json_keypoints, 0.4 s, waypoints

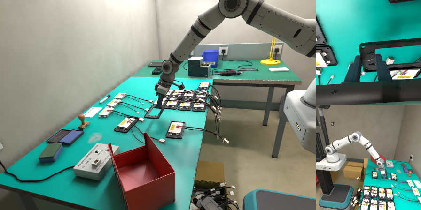R 749 -114 80, 33 1 -94, -2 100 0, 26. Camera 430 800 541, 30 -85 -43, -95 -30 -8
{"arm": {"points": [709.3, -114.3, 193.3, 749.3, -136.7, 80.0, 748.4, -90.7, 79.9]}}

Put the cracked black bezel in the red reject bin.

{"arm": {"points": [707.6, 21.3, 279.4, 737.3, 11.0, 162.3, 728.1, 43.6, 162.1]}}
